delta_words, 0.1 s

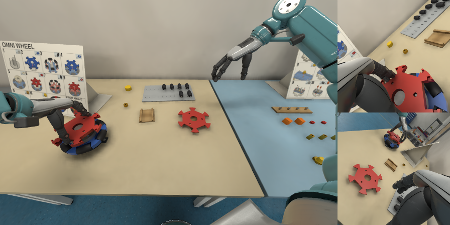R 244 216 423, 0 100 0, -100 0 -5, 96, tips 15 -10 124, 24 104 125, 6 104 126. L -306 294 240, 5 100 3, -3 3 -100, 95, tips 15 10 124, 24 -99 126, 6 -99 126. Base. Head -23 44. Camera 383, 0 70 72, 100 0 0

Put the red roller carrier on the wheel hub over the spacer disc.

R right 0 close 1t500500500i500500500m500500500 L down 2 close 15t501478504i499508501m500508500 E501500
